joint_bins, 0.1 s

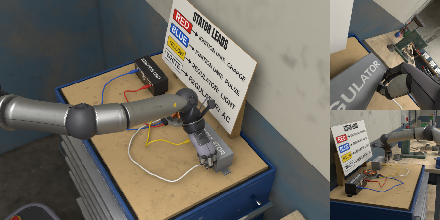R joints 126 69 35 60 -107 -80 100, 438 -621 39, 4 -1 -100, -31 -95 0, 9, tips 15 27 105, 20 49 106, 4 48 105, -9 36 46. Torso joints 812. Base. Camera -227 -1091 1067, 51 49 -71, 69 -72 0

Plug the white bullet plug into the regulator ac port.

128 128 128 128 128 128 128 51 128 126 128 128 130 128 128 130 128 128 128 128 128 128 128 128
